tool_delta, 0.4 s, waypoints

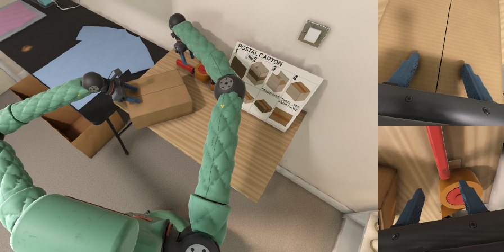R -19 803 889, 25 95 -19, 61 0 80, 58. L -282 778 618, 68 70 22, 31 0 -95, 71. Camera 1703, -2 87 49, 100 2 0

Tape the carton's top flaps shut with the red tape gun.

R511514539500501500493 L497500503500499500501
